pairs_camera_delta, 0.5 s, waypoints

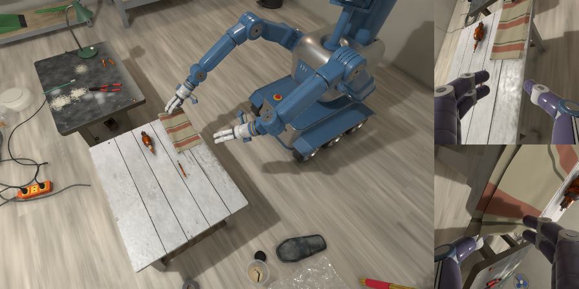R -231 -173 1231, -61 72 34, -24 24 -94, 44, tips 0 -31 145, 12 30 146, -12 30 146. L 19 -26 1004, -76 21 61, 61 -8 79, 48, tips 0 33 146, 12 -32 146, -12 -32 147. Camera 1266, 1 -56 -83

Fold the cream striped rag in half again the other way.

R: position x=+5 y=+5 z=+0 rotation rx=-1.2 ry=+2.5 rz=+1.4 grip=-14 thumb thumb_x=+0 thumb_y=+7 thumb_z=+0 index index_x=+0 index_y=-7 index_z=+0 middle middle_x=+0 middle_y=-7 middle_z=+0 | L: position x=+0 y=+0 z=+0 grip=+1 thumb thumb_x=+0 thumb_y=+0 thumb_z=+0 index index_x=+0 index_y=+1 index_z=+0 middle middle_x=+0 middle_y=+1 middle_z=+0
